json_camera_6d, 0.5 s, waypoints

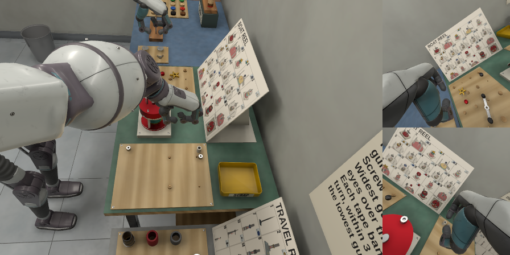R -32 -15 780, -8 63 78, 99 -6 15, 10, tips 24 36 133, 26 79 135, 9 54 93. L -146 -377 976, -8 62 78, -99 0 -11, 13, tips 24 -35 134, 26 -81 135, 9 -54 93. Base. Camera 728, 8 -62 -78
{"right": {"position": [-0.032, -0.015, 0.780], "rotation": [-0.139, -0.778, 0.613, 0.987, -0.060, 0.147], "gripper": 0.010, "thumb": [0.024, 0.036, 0.133], "index": [0.026, 0.079, 0.135], "middle": [0.009, 0.054, 0.093]}, "left": {"position": [-0.146, -0.377, 0.976], "rotation": [0.069, 0.781, -0.620, -0.994, 0.002, -0.108], "gripper": 0.013, "thumb": [0.024, -0.035, 0.134], "index": [0.026, -0.081, 0.135], "middle": [0.009, -0.054, 0.093]}, "base": [0.000, 0.000, 0.000]}

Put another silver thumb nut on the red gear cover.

{"right": {"position": [0.021, 0.075, 0.816], "rotation": [-0.677, -0.606, 0.417, 0.732, -0.494, 0.469], "gripper": 0.010, "thumb": [0.024, 0.036, 0.133], "index": [0.027, 0.079, 0.135], "middle": [0.009, 0.054, 0.093]}, "left": {"position": [-0.146, -0.377, 0.976], "rotation": [0.069, 0.782, -0.620, -0.994, 0.002, -0.108], "gripper": 0.013, "thumb": [0.024, -0.034, 0.133], "index": [0.026, -0.082, 0.135], "middle": [0.009, -0.054, 0.092]}, "base": [0.000, 0.000, 0.000]}
